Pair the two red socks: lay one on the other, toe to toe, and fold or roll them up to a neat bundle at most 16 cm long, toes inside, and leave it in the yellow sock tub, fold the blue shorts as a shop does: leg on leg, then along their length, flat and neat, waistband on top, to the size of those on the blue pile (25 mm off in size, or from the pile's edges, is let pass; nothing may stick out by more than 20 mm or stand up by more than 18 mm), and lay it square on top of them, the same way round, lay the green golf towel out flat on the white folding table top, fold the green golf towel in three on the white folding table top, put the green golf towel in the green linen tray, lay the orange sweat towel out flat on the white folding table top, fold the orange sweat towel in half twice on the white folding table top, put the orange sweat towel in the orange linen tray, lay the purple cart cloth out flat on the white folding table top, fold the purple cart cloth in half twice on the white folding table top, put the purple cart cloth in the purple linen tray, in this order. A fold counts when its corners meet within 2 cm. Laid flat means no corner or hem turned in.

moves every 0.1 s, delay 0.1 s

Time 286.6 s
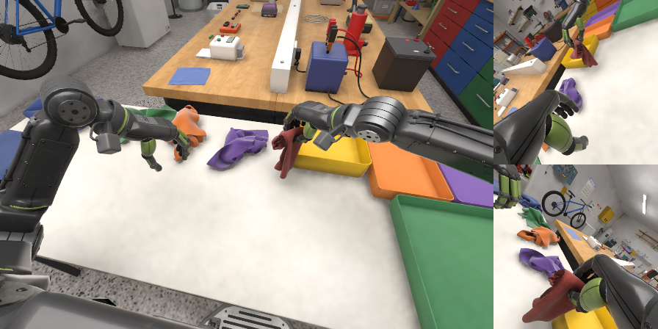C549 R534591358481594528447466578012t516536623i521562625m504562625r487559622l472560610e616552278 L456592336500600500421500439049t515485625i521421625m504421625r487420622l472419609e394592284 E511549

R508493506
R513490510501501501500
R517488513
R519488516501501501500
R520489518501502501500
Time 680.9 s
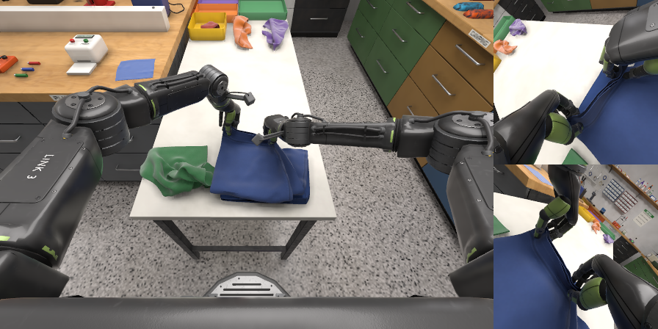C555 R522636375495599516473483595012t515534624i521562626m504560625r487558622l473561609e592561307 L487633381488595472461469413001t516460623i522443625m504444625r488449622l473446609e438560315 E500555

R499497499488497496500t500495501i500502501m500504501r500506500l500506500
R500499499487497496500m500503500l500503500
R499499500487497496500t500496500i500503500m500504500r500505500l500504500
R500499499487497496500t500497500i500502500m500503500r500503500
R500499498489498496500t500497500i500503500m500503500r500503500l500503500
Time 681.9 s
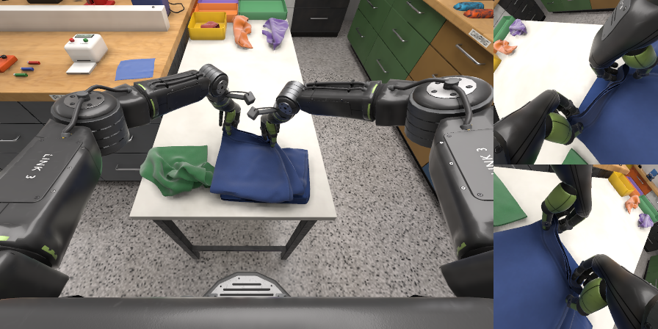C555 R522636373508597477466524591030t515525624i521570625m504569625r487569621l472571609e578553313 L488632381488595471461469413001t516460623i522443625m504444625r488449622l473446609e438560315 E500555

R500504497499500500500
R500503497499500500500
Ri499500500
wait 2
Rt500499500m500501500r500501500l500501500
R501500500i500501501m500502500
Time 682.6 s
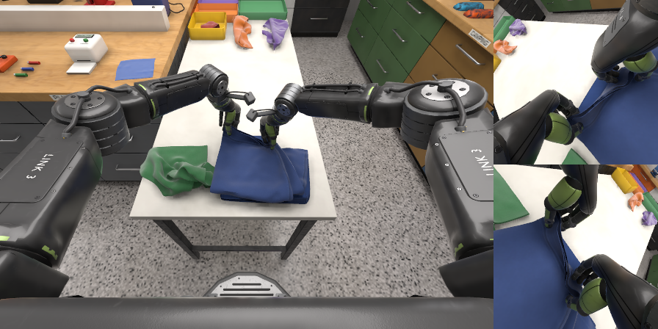C555 R522638372508597476466526591030t515525624i521570625m504569625r487570621l472572609e578554314 L488633381488595471461469413001t516460623i522443625m504444625r488449622l473446609e438560315 E500555

R501500502499500499500t500497500i500503501m500504500r500503500l500503500
R500500504i500504500m500505500
R499499504499500499500i500503500
R499498504499500499500t500496500i500505500m500505501r500503500l500504500
R500497504499500499500m500503500r500503500
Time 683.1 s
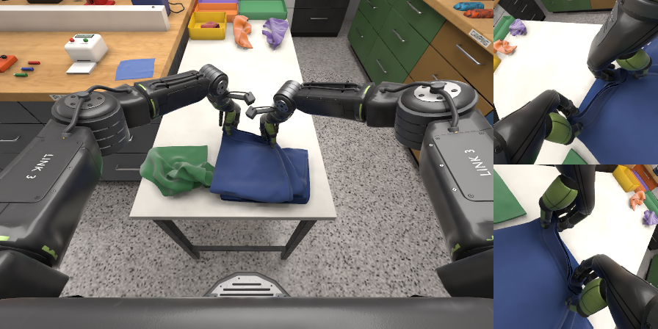C555 R522638374510596474466528590037t515522624i521574626m504574625r487573622l472575609e576555314 L488633381488595471461469413001t516460623i522443625m504444625r488449622l473446609e438560315 E500555

R500496504i500504500m500501500
R499496504t500496500i500504500m500501500r500503500l500503500
R499497504499500500500i500502500m500502500r500503500l500503500
R499497504
R500497504i500499500
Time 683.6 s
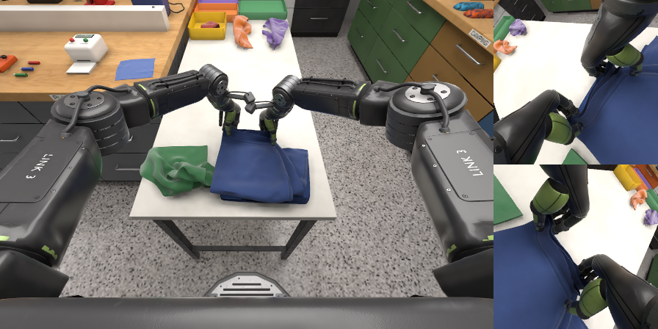C555 R522637377510596472467530589047t514516624i521579626m504578625r487578622l472580609e573556314 L488633381488595471461469413001t516460623i522443625m504444625r488449622l473446609e438560315 E500555

R499498504t501497500i500501500m500503500r500503500l500503500
R499498504
R499498504t500496500i500503500m500503500r500504500l500503500
R500498503l500502500
R500498502
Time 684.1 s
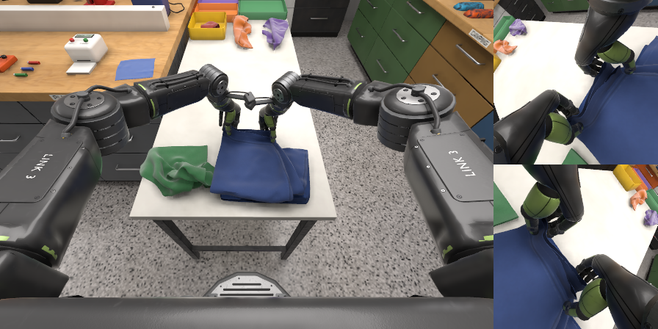C555 R522636380510596472467530589053t515513624i521581626m504581625r487581622l472584609e570557315 L488633380488595471461469413001t516460623i522443625m504444625r488449622l473446609e438560315 E500555

hold
hold
hold
R500496500501501500500t500499500i500501500m500501500r500501500l500501500
R500494502502502500500m500502500
R500491502504502501500
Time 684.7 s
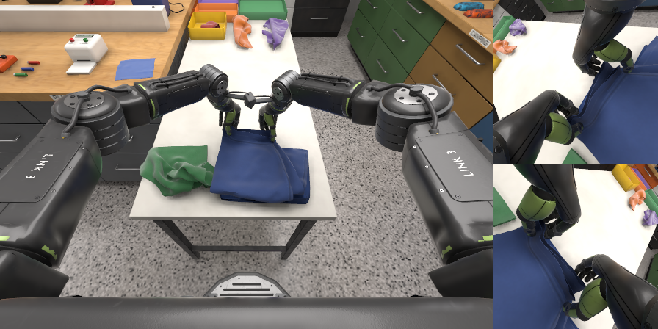C555 R522636381510596473468529590056t515511624i521582626m504582625r487583622l472585609e569557315 L488633380488595471461469413001t516460623i522443625m504444625r488449622l473446609e438560315 E500555

R501489501506503502500t500501500i500499500m500499500r500499500l500499500
R501487498509503502500t500501500m500499500
R501487495510502503500t500504500i500496500m500496500r500496500l500496500e517484497
R501489493510502503500t500505500i500498500m500499500e517486496
R501492491510502503500i500496500m500496500r500496500l500495500e516492496
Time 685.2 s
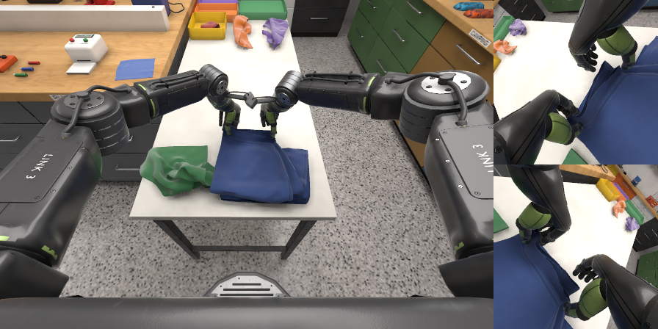C555 R522630382505599487471514595053t515513624i521580626m504581625r487581622l472583609e576551314 L488633380488595471461469413001t516460623i522443625m504444625r488449622l473446609e438560315 E500555

R500497487509503503500t500510500i500495500m500489500r500495500l500494500e515495496
R500500486508503503500t500509500i500489500m500488500r500489500l500489500
R499505488504502501500t500501500i500498500m500498500r500494500l500494500
R499507493501501500500t500505499i500494499m500500499r500492500l500493500
R499509496t500503500i500494500m500496500
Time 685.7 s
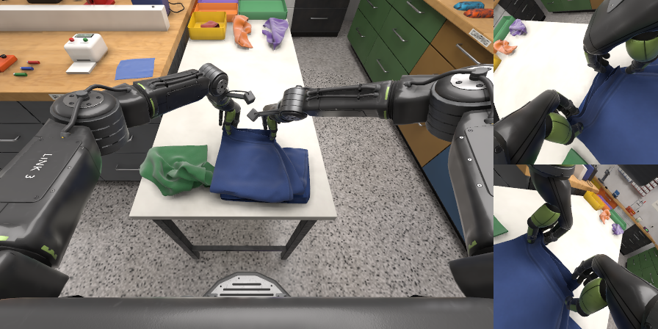C555 R522630377501600500475500597036t515521625i521573626m504572625r487571622l472572609e584548312 L488632381488595471461469413001t516460623i522443625m504444625r488449622l473446609e438560315 E500555

R499509498i500494500m500495500r500496500
R499507498t500503500i500496500m500496500
R500505498t500503500i500497500
Rt501508498i500495498m500498499r500495500l500494500
Rt500502500i500498500m500499500r500494500
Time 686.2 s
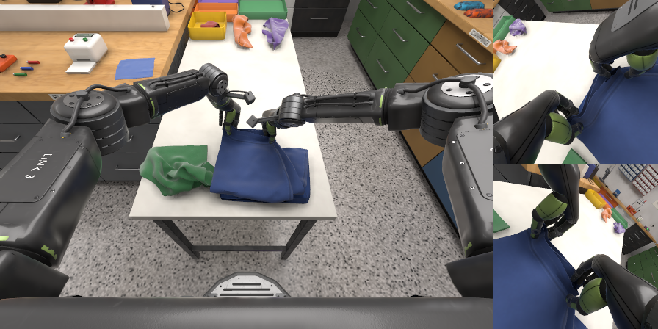C555 R522634376501600500475500597025t515527624i521565626m504568625r487567622l472569609e583551312 L488632380488595471461469413001t516460623i522443625m504444625r488449622l473446609e438560315 E500555

Ri500502500m500499500r500501500l500501500
Rt499497501i500503501r500503500
Rl500504500
Rt500499500
Rt500504500i500496500m500496500r500497500l500496500
Rt500504500
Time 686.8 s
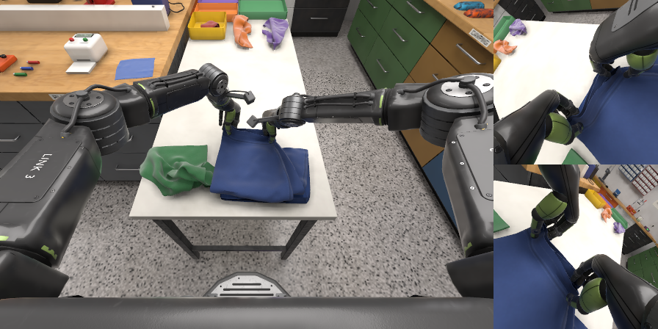C555 R522634377501600500475500597023t515528624i521566626m504567625r487566622l472568609e583551312 L488632381488595471461469413001t516460623i522443625m504444625r488449622l473446609e438560315 E500555

Rt500501500i500499500m500501501r500495500l500494500
Rt500505499i500497499m501500500r500494500l500495500
Rt500503500i500496500m500497500r500496500
Rt500504500m500495500
Rm500495500
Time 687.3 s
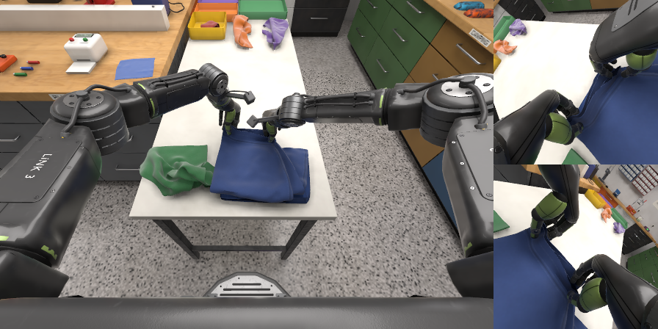C555 R522634377501600500475500597014t515533624i521561625m504564625r487559622l472561609e583551312 L488632381488595471461469413001t516460623i522443625m504444625r488449622l473446609e438560315 E500555

Rm500499500r500496500l500496500
Rt500506498i500496498m500499499r500495500
Rt500504500i500494500m500495500r500495500l501495500
Ri500496500m500496500r500494500l501495500
Rt500501501i500497501m500496501r500494500l500495500
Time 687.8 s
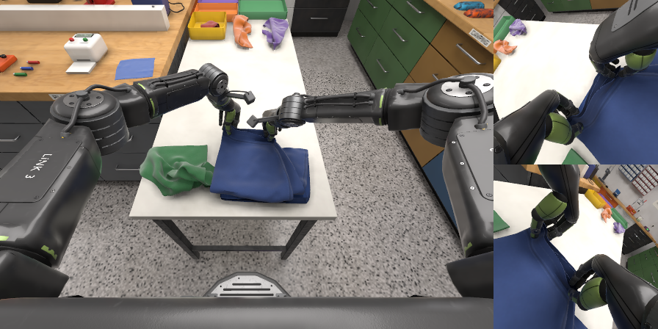C555 R522634377501600500475500597004t515538623i521556625m504559625r487555622l472557609e583551312 L488632381488595471461469413001t516460623i522443625m504444625r488449622l473446609e438560315 E500555

Rt500503501i500495500m500495500r500494500l500495500
Rt500504500i500495500m500495500l500495500
Rt500505500i500494499m500494500
Rt500507500m500495500
Ri500496499m500495500
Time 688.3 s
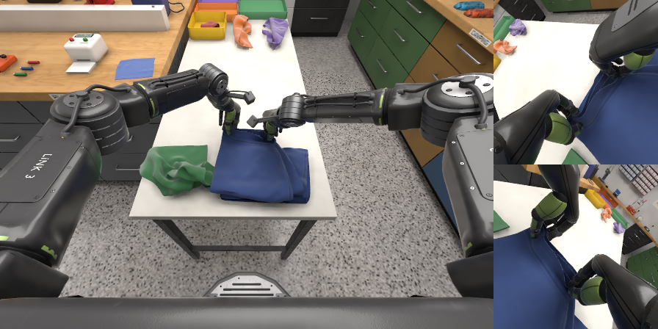C555 R522634377501600500475500597000t515541625i521551626m504551626r487548622l472549609e583551312 L488632381488595471461469413001t516460623i522443625m504444625r488449622l473446609e438560315 E500555

Rt501505499m500499499
Rt501510497i499494498m500496499
Rt501514495i499491497m500495498
Rt502515495
Rt502515495
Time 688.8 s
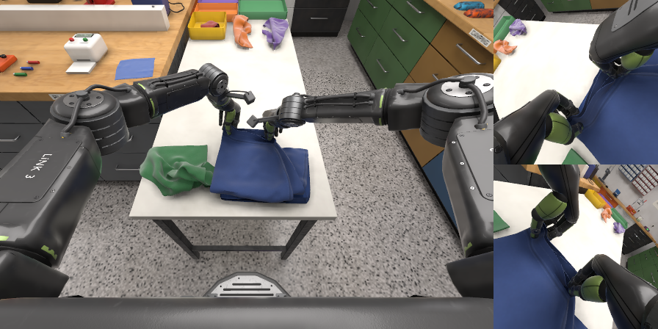C555 R522634377501600500475500597000t514543625i521549625m504548626r487547622l472549609e583551312 L488632381488595471461469413001t516460623i522443625m504444625r488449622l473446609e438560315 E500555

Ri498492497
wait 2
R499499500
R499499502
R500499503
R500498504
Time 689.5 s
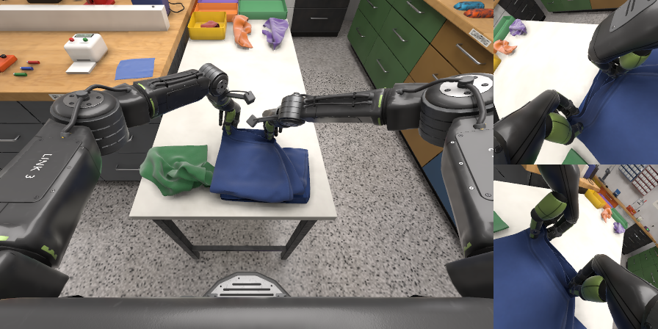C555 R522634377501600500475500597000t513544625i521548625m503548626r487547622l472549609e583551312 L488632381488595471461469413001t516460623i522443625m504444625r488449622l473446609e438560315 E500555

R500498505
R500498506
R499498506
R499498506
R500498505
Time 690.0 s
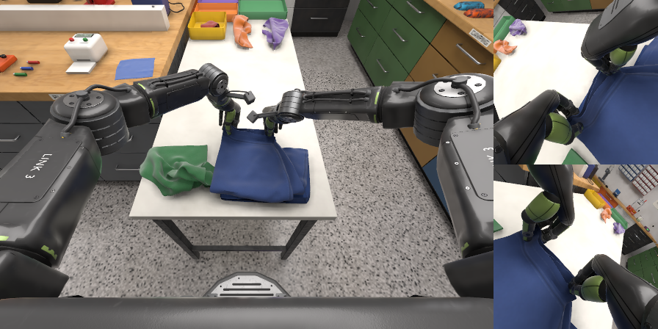C555 R522634381501600500475500597000t513544625i521548625m503548626r487547622l472549609e581552313 L488632381488595471461469413001t516460623i522443625m504444625r488449622l473446609e438560315 E500555

R500498504
R500498502
R500499501
hold
R499499499
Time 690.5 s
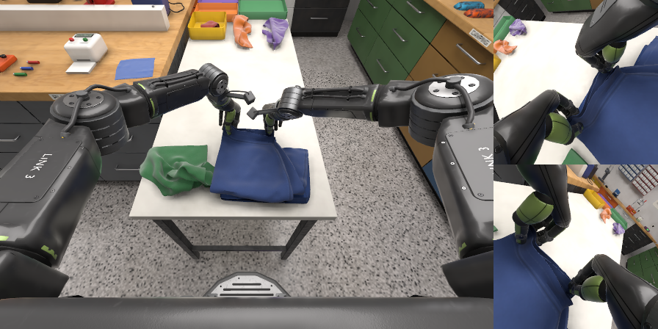C555 R522634383501600500475500597000t513544625i521548625m503548626r487547622l472549609e580552313 L488632380488595471461469413001t516460623i522443625m504444625r488449622l473446609e438560315 E500555

hold
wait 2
R499495498500501501500t502511497i500494498
R498490498500502501500e498495501
R498487497501502500500t503514495i499492497e498491501
R497488495501502500500t502515495
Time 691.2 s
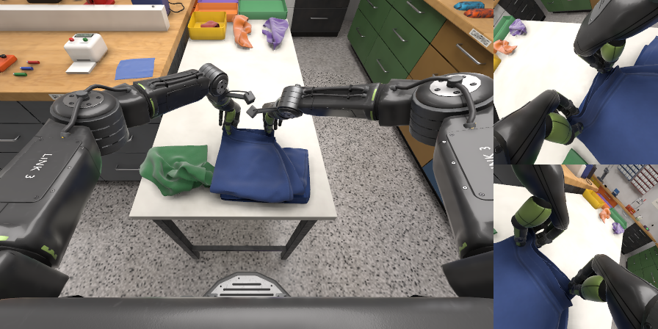C555 R521632383500600500476500597000t514543625i522548625m503548626r487547622l472549609e580551313 L488632380488595471461469413001t516460623i522443625m504444625r488449622l473446609e438560315 E500555

R497492493500503500500
R497496490500504500500
R497498486500504500500t502499499i500502500m501503499r500504500l500504500
R497499483500504500500
R498500483500504500500m501502499
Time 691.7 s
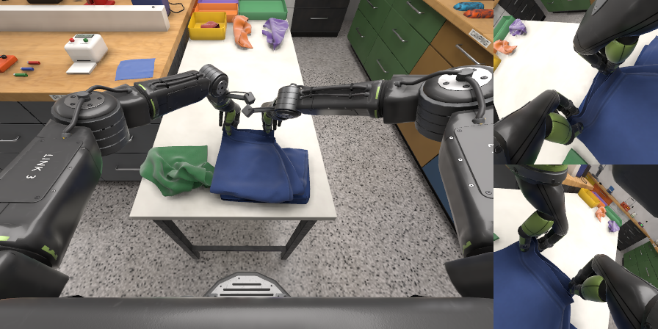C555 R520629378500600500483500598000t514543625i521549625m503549626r487549622l473550609e581549313 L488633380488595471461469413001t516460623i522443625m504444625r488449622l473446609e438560315 E500555

R498501486500503500500t501504499i500501500
R497505488500502500500t502508497i500499499m500498499
R497509491500502500500t502508498
R498511493499502500500t502506498i500500499m500499500
R498511495e493506502
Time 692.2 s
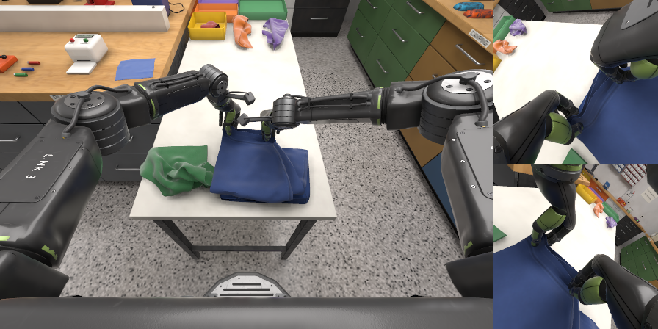C555 R519632373500600501487499599000t513542625i521548625m504550625r487551622l472553609e582550312 L488633381488595471461469413001t516460623i522443625m504444625r488449622l473446609e438560315 E500555

R498508497500501500500t502505499i500501500
R499506498
R500504498t502505499
Rt502504499i500502501
Rt502503499
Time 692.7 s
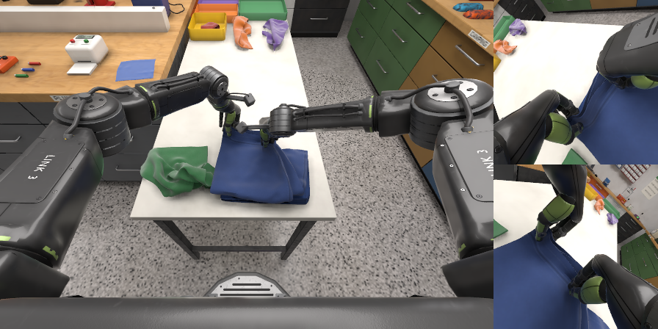C555 R518638372500600500489500599000t513541625i521548625m504550626r487551622l472553609e581554313 L488634380488595471461469413001t516460623i522443625m504444625r488449622l473446609e438561315 E500555

Rt502504498
Rt502506498i500499499m500499499
Rt502507498i500497499
R500499499t502508498m500498499
R500500499t502507498
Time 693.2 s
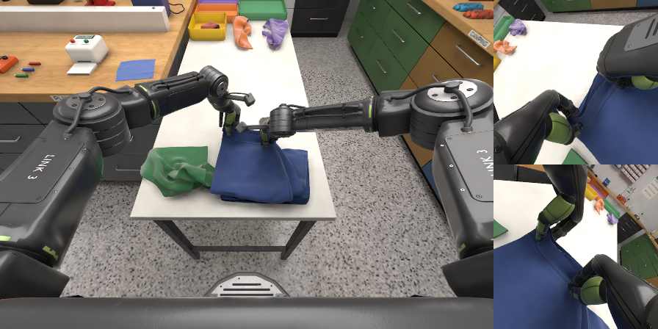C555 R518638372500600500489500599000t514542624i521549625m504550625r487551622l472553609e581554313 L488634381488595471461469413001t516460623i522443625m504444625r488449622l473446609e438561315 E500555

Rt502506498m500499499
R500500499i499499499
R500500499
R500500498t502507498i499497499m500498500
R500500498t502509498
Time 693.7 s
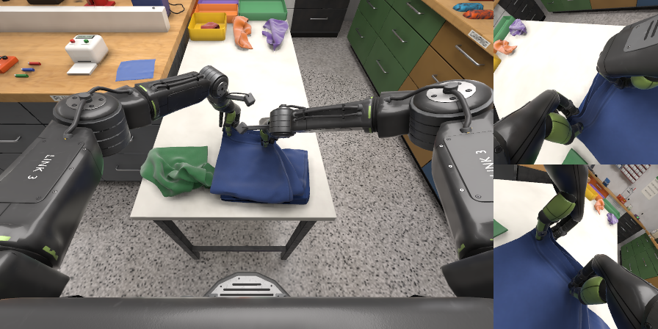C555 R518638372500600500489500599000t513542624i521549625m504551625r487551622l472553609e580554313 L488634381488595471461469413001t516460623i522443625m504444625r488449622l473446609e438561315 E500555

R500501499t502508497i500498499
Rt502505498i500499499m501499499
R499500501t502503499i500499499
R499500503t502506499i500499500
R500500504t503516496i500492497m500493498r500496500l500497500
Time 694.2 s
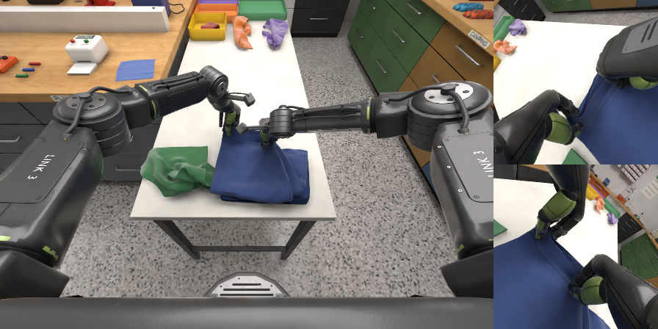C555 R518639372500600500489500599000t513542625i521548625m504550625r487551622l472553609e580555313 L488634381488595471461469413001t516460623i522443625m504444625r488449622l473446609e438561315 E500555

R500500504l500496500
R500500504i499492497
R499499504
R500499504t503514495
R500500504
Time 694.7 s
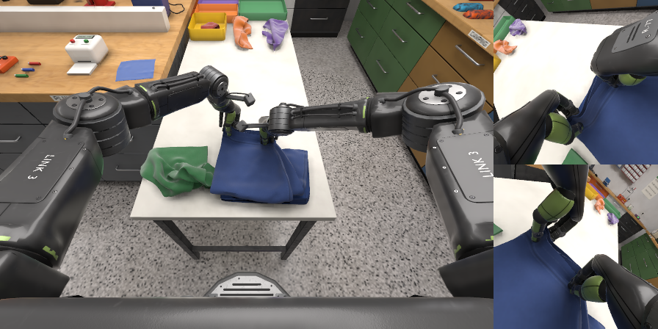C555 R518639375500600500489500599000t513544625i522548625m503549626r487547622l472549609e579555313 L488634381488595471461469413001t516460623i522443625m504444625r488449622l473446609e438561315 E500555

R500500504
R500500504
R500500504
R500500504
hold
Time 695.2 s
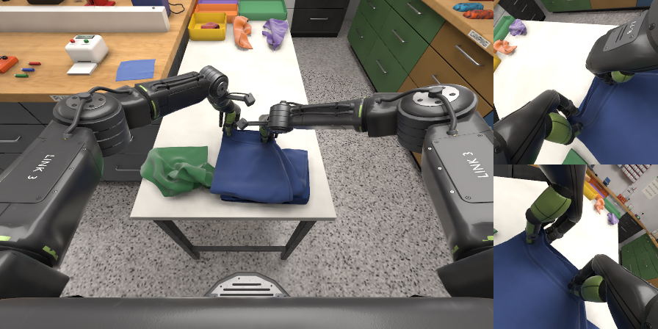C555 R518640378500600500489500599000t513544625i521548625m503549626r487547622l472549609e577556313 L488634381488595471461469413001t516460623i522443625m504444625r488449622l473446609e438561315 E500555

hold
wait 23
R499500499
hold
R500501499
hold
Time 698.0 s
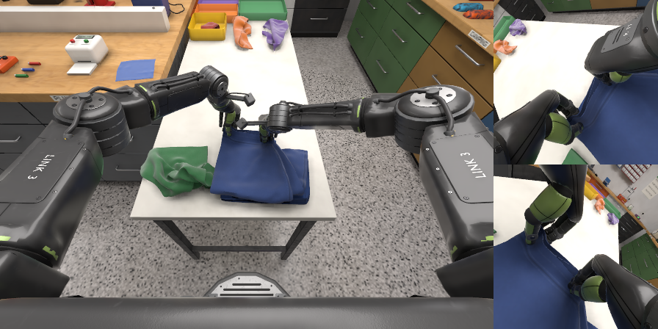C555 R518641379500600500489500599000t513544625i521548625m503549626r487547622l472549609e576557314 L488634381488595471461469413001t516460623i522443625m504444625r488449622l473446609e438561315 E500555

R500501498
hold
R500500499
R500500501
R500501502
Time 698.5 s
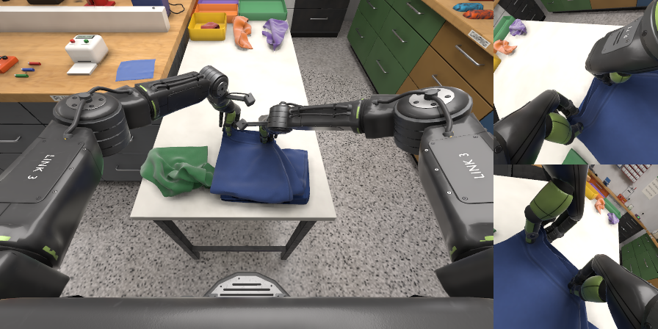C555 R518642379500600500489500599000t513544625i521548625m503549626r487547622l472549609e576557313 L488634381488595471461469413001t516460623i522443625m504444625r488449622l473446609e438561315 E500555

R500501503
R500500504
R500500504
R500500504
R500500504
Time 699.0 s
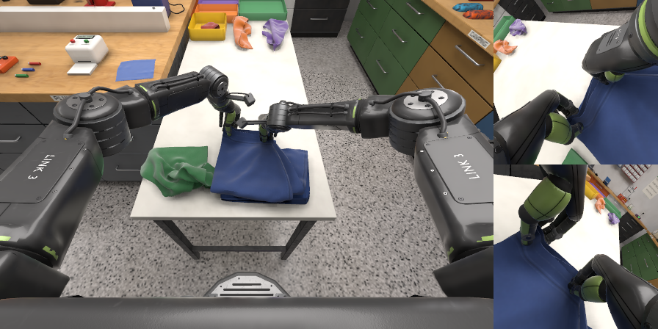C555 R518642381500600500489500599000t513544625i521548625m503548626r487547622l472549609e575558314 L488634381488595472461469413001t516460623i522443625m504444625r488449622l473446609e438561315 E500555

R500500504
R501500504
R501500504
hold
hold
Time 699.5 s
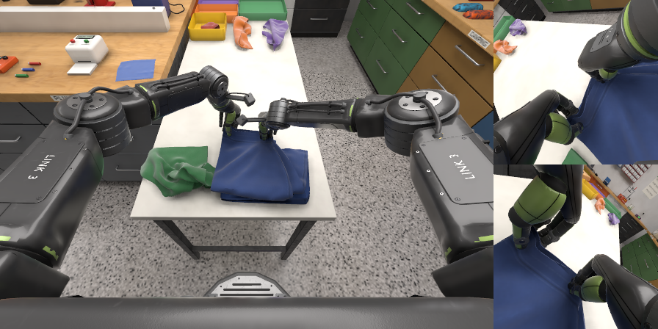C555 R518642384500600500489500599000t513544625i521548625m503548626r487547622l472549609e573559314 L488634381488595471461469413001t516460623i522443625m504444625r488449622l473446609e438561315 E500555

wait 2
R500500500
R500500502
R500501503
R501500503
R501500504
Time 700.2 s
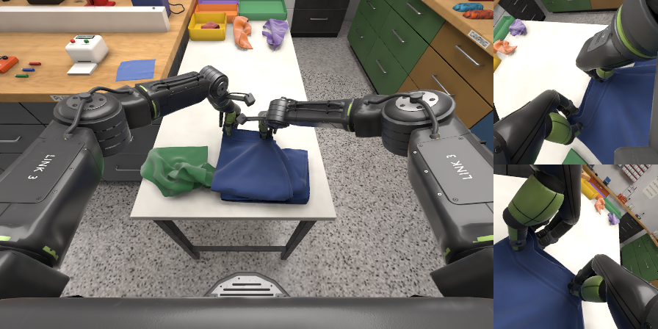C555 R518642385500600500489500599000t513543625i521548625m504548625r487547622l472549609e572559314 L488634381488595472461469413001t516460623i522443625m504444625r488449622l473446609e438561315 E500555

R500500504
R500501503
R500500503
hold
hold
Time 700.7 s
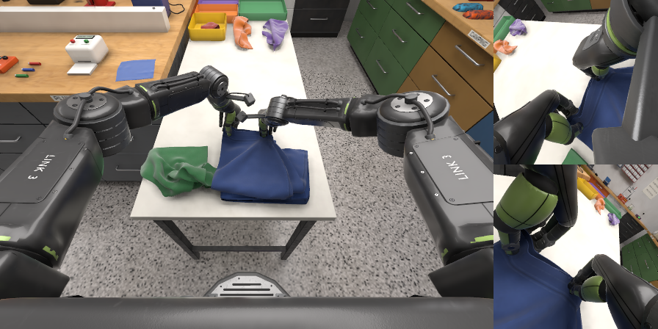C555 R518642387500600500489500599000t513543625i521548625m503548625r487547622l472549609e571560315 L488634381488595472461469413001t516460623i522443625m504444625r488449622l473446609e438561315 E500555

hold
R501497499
R502495499
R502493500500499500500t502510497i499496499m501498499r500502500l500502500
R502490499499499500500t502502499i500502500m500502499r500505500l500505500
R502488499498498500500t502494499i500503499m500507499r500508500l500507500
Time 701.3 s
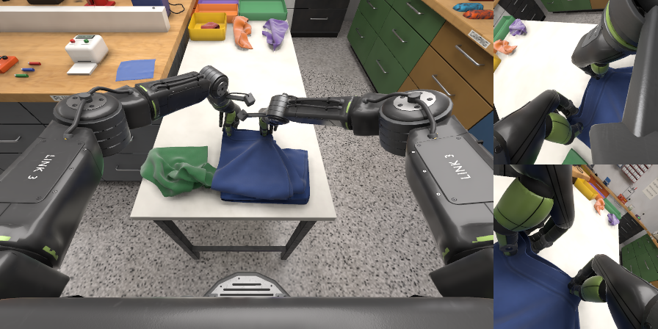C555 R518641387500600500488500599000t513544625i521548625m504549626r487547622l473549609e572559314 L488634381488595471461469413001t516460623i522443625m504444625r488449622l473446609e438561315 E500555

R501488500498497499500t502496499i500506501m500505500r500506500l499507500
R501489502496495499500t502489500i501512501m500511501r501508500l500509500
R501490503494494499500t501495500i500508500m500504500r500505500l500506500
R501492504493493499500t500485500i500517500m500514499r500510500l499513500
R501494503493493498500t500497500i499504500m500503500r500505500l500505500
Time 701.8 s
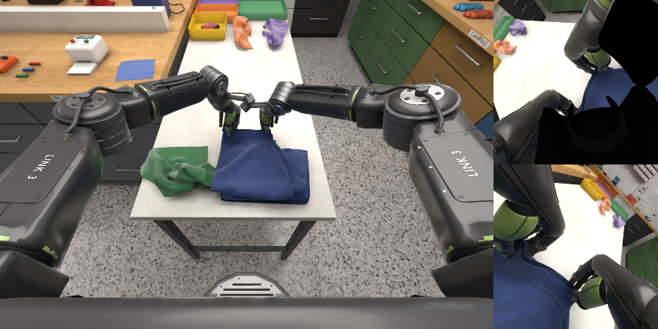C555 R519635389502600492480509598010t515534624i522559625m504559626r488559622l472561609e570557315 L488634381488595471461469413001t516460623i522443625m504444625r488449622l473446609e438561315 E500555

R501496502494494498500t500486500i499514500m500514500r500511500l499513500
R500496501496495499500r500510500l501510500
Rr500510500
Ri500503500r500506500
R500499498500500500500
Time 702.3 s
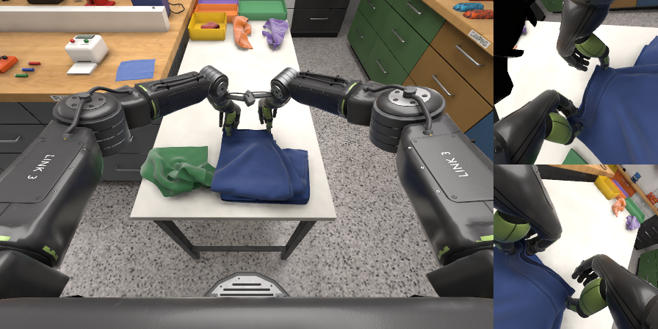C555 R520634390505599484472517595039t515520624i521574625m504574625r487573622l472576609e567558315 L488634380488595471461469413001t516460623i522443625m504444625r488449622l473446609e438561314 E500555

hold
hold
Rt500495500i500505500m500505500r500505500l500505500
R499501498499500499500m500506500r500506500l500506500
R497503497497500499500t500497500i500503500m500503500r500503500l500503500
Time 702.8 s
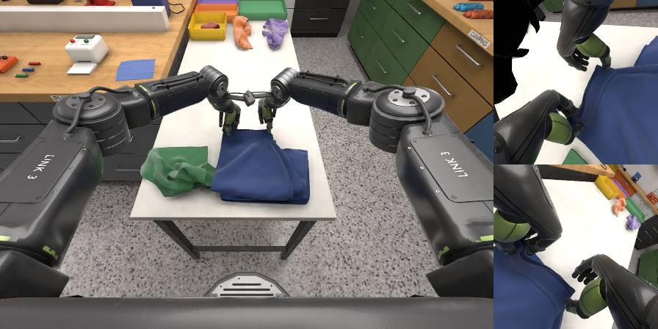C555 R520634390505599483472517595044t515517624i521576626m504576625r487577622l473579609e567558315 L488634380488595471461469413001t516460623i522443625m504444625r488449622l473446609e438561314 E500555

R497503497496500499500t500492500i500508500m501508500r500508500l500506500
R498503497496500498500
R498503496497500499500
R498503495497500499500t500495500i500505500m500505500r500505500l500505499
R498503495497500499500r500503500
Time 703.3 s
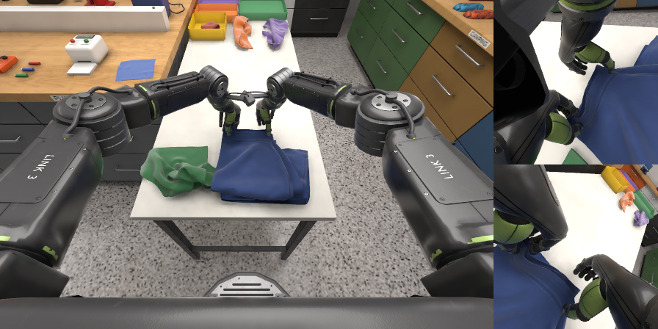C555 R518636389507597477473524593062t514509624i521585626m504585625r487586622l472587609e562561315 L488634380488595471461469413001t516460623i522443625m504444625r488449622l473446609e438561314 E500555

R499503495497500499500
R499502494498500499500t501504500i500498500m500496500r500497500l500497500
R499501494498499499500i500496500r500495500
R501501494r500496500
R501501493499499500500t500501500i500500499m500499500l500499500
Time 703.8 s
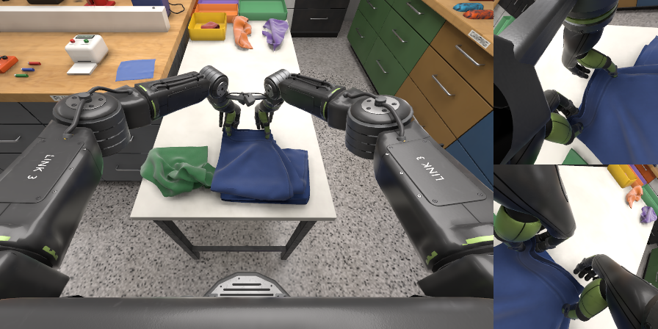C555 R518638387509596472473530591060t515510625i521585626m504584625r487585622l472587609e558562315 L488634380488595471461469413001t516460623i522443625m504444625r488449622l473446609e438561314 E500555

R502501493i500500499m500499500r500499500l500497500
R502500493499498500500t500504500i500490500m500495500r500495500l500494500
R501499492i500494501l500494500
R500500492500498500500t500504500i500494501m500495500r500495500l500494500
R501500493500498499500t500511500i500495500m500489500r500490500l500494500
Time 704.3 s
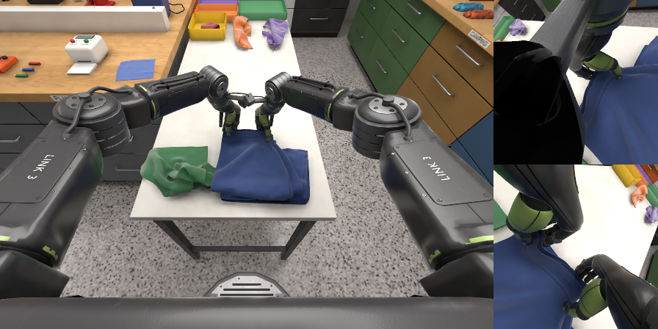C555 R518640383510595471470531590050t515514625i521578626m504579625r487580622l473580609e562562315 L488634380488595471461469413001t516460623i522443625m504444625r488449622l473446609e438561314 E500555

R501500493499498499500i500494500m500495500r500495500l500494500
R500499493t500505500i500493500m500495500r500495500l500494500
R500499493499499500500t500504500i500494500m500494500r500494500l500494500
R500499494499499500500t500504500i500494500m500495500
R500499495m500496500
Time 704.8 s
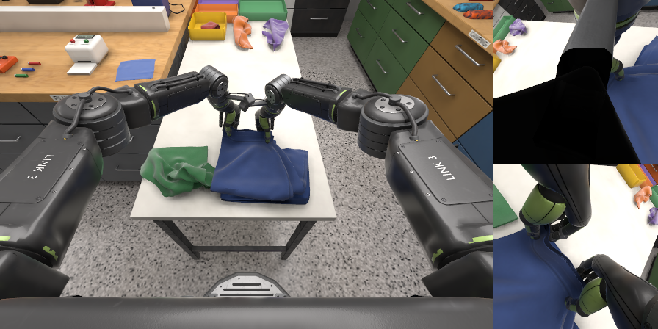C555 R518640381512595470468532589033t515522625i521570626m504570626r487571622l472571609e564562315 L488634380488595471461469413001t516460623i522443625m504444625r488449622l473446609e438561314 E500555

Rt500504499i500496499m500499499r500493500l500494500
Rt499501500i500499500m500499500r500499500l500500501
Rl500501500
hold
hold
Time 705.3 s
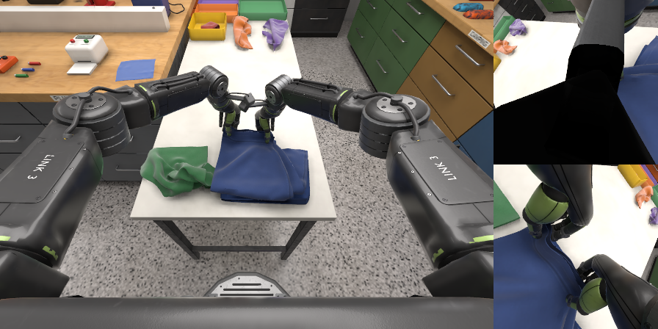C555 R518640380511594469468533589026t515526625i521567626m504567625r487567622l472569609e564562315 L488634380488595471461469413001t516460623i522443625m504444625r488449622l473446609e438561314 E500555

R500499498502499501500t500502500i500499500m500499500r500499500l500499500e501497500
R500499498505499502500i500498500r500495500l500495500
R501498497507500502500t501506499i500496499m500498500r500493500l500493500
R502498497508501503500t500505500i500495500m500495500r500496500l500496500
R501498498508500503500t500504499i500497499m500499499r500496499l500496500
